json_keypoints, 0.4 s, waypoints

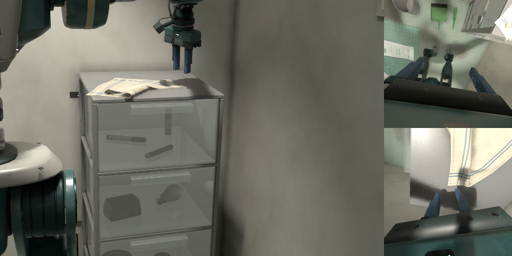R 560 -560 280, 12 -5 -99, 86 50 8, 35. L 347 -65 467, 0 0 -100, 0 -100 0, 110. Camera -919 -105 564, 91 -30 -29, -31 -95 4
{"right": {"points": [545.8, -554.5, 398.8, 536.2, -573.8, 277.6, 583.8, -546.1, 282.0]}, "left": {"points": [346.6, -64.9, 587.0, 346.8, -130.0, 467.1, 346.6, 0.0, 466.9]}}

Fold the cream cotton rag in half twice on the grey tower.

{"right": {"points": [552.6, -547.2, 368.8, 542.8, -571.6, 248.1, 591.6, -539.9, 251.8]}, "left": {"points": [346.6, -64.9, 587.0, 346.8, -130.1, 467.0, 346.6, -0.1, 466.9]}}
